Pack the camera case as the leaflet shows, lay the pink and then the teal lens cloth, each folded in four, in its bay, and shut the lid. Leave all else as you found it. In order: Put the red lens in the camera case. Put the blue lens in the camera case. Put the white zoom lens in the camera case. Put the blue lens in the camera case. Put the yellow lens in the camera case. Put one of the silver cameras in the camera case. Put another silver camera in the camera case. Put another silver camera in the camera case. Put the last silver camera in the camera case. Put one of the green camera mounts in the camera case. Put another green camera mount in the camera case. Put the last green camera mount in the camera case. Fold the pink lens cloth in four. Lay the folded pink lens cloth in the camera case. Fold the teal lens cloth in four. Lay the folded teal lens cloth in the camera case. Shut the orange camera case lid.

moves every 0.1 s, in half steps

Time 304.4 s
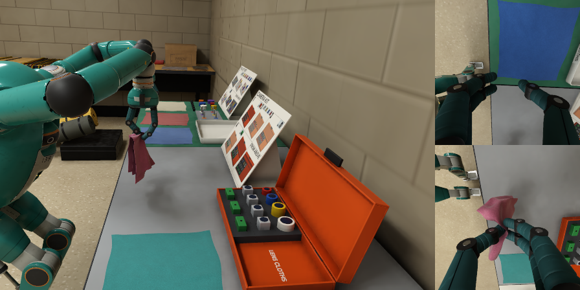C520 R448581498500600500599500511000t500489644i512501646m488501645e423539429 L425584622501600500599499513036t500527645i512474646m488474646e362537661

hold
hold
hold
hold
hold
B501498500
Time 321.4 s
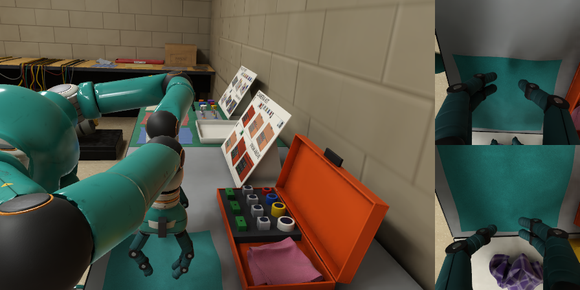C520 R479611385500600500599500513036t500473645i512526647m488526646e462547313 L473612429500600500599500513036t500527645i512474646m488474646e473544503

R500502500
hold
hold
hold
R502504501 L500504500e499494502
R502508501 L500508500
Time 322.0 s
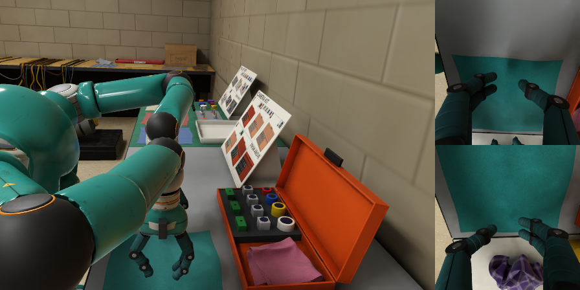C520 R479612385500600500599500513036t500473645i512526647m488526646e462547313 L473612429500600500599500513036t500527645i512474646m488474646e473544503

R500516500 L502516501
R500522500 L502522501
R502524501 L502522501498500499500
R502522501 L503524499
R502522501 L503524499
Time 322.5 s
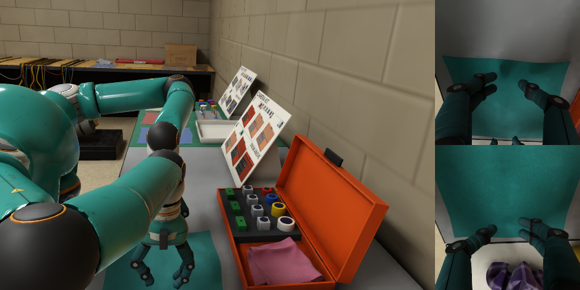C520 R479618385500600500599500513036t500473645i512526647m488526646e463550313 L473618429500600500599500513036t500527645i512474646m488474646e473547503

R502522501 L500522500
R500518500 L500518500
R500512500 L502510501
L502504501
hold
